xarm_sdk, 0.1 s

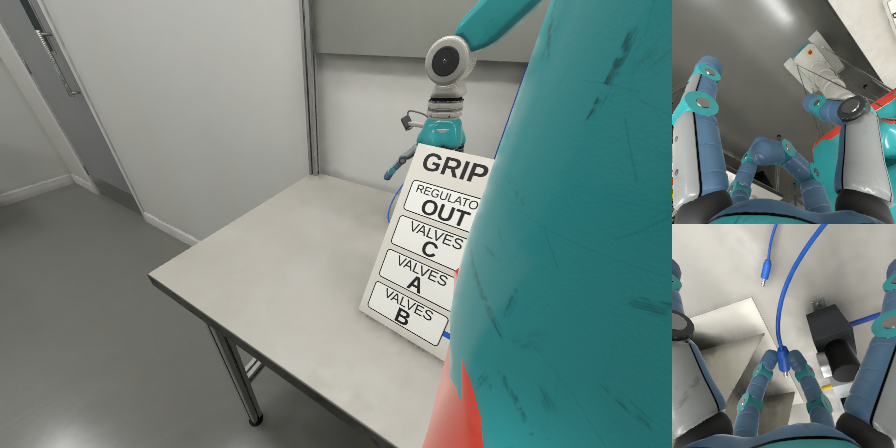R 226 -606 158, -9 4 -99, -92 -37 7, 95, tips 0 -95 109, 95 0 109, 0 13 124, -17 0 128. L 415 47 605, 0 0 -100, 0 -100 0, 50, tips 0 32 123, 73 0 123, 0 -32 123, 17 0 79. Base. Head -57 35. Camera 123 -74 412, 44 -69 -58, -84 -54 0
right.set_servo_cartesian([226.0, -605.7, 158.2, 175.8, 3.9, -68.3])
right.set_gripper_position(638)
right.move_thumb(0.0, -94.7, 108.7)
right.move_index(95.0, 0.0, 109.1)
right.move_middle(0.0, 13.4, 123.6)
right.move_ring(-16.9, 0.0, 127.5)
left.set_servo_cartesian([414.8, 46.7, 604.8, -180.0, 0.1, -0.1])
left.set_gripper_position(336)
left.move_thumb(0.0, 31.6, 123.1)
left.move_index(72.8, 0.0, 123.1)
left.move_middle(0.0, -31.6, 123.3)
left.move_ring(17.1, 0.0, 79.4)
base.move(0.0, 0.0, 0.0)
head.move(-57.2, 35.4)

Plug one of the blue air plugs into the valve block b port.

right.set_servo_cartesian([216.4, -599.1, 167.0, 175.7, 4.2, -63.3])
right.set_gripper_position(617)
right.move_thumb(0.0, -95.5, 108.1)
right.move_index(95.0, 0.0, 109.7)
right.move_middle(0.0, 10.2, 122.4)
right.move_ring(-10.2, 0.0, 125.2)
left.set_servo_cartesian([414.8, 46.8, 604.8, -180.0, 0.1, -0.1])
left.set_gripper_position(333)
left.move_thumb(0.0, 31.8, 123.0)
left.move_middle(0.0, -31.3, 123.3)
left.move_ring(17.0, 0.0, 79.4)
base.move(0.1, 0.0, 0.0)
